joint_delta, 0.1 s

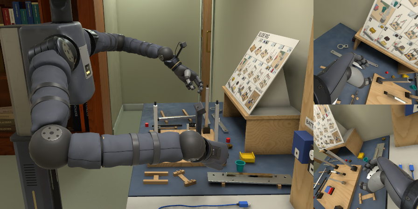R joints 21 63 -29 92 116 -48 18, 520 -273 943, -16 87 -47, 97 4 -24, 36, tips 15 22 124, 24 72 125, 6 73 125, -10 40 66, -21 39 60. L joints 70 72 -81 114 61 -41 111, 559 241 1001, 22 -76 -61, -78 -52 35, 33, tips 15 -23 124, 24 -70 125, 6 -70 125, -10 -41 66, -21 -39 60. Torso joints 726. Base. Camera 362 -1112 1362, 1 95 -30, 100 -2 -2

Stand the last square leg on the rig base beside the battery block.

R500500500500500500500499t500500500i500500500m500499500r500501499l500500500 L524488505513490393543499t500500500i500500500m500499500r500500500l500500500 B500500500
